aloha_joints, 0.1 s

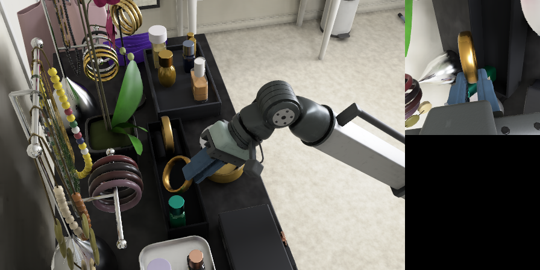R joints -81 127 243 261 6 -82 78, 172 950 1442, 0 70 -71, 9 -71 -70, 17. Camera -349 1059 2147, 65 -16 -74, -23 -97 1
[-1.419, 2.209, 0.243, 0.261, 0.106, -1.439, 1.360, 0.18]

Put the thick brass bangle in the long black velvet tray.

[-1.418, 2.196, 0.240, 0.258, 0.109, -1.434, 1.429, 0.00]
